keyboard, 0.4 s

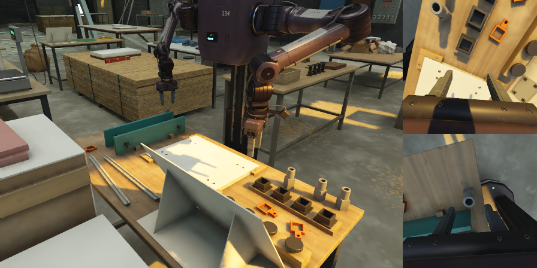R -185 497 1511, 0 100 0, 82 0 57, 56. L 188 451 864, 0 100 1, -47 1 -88, 65. Base. Camera 625, 0 42 91, 100 -1 0

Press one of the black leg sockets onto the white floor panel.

L> d37 f71 s3 e17
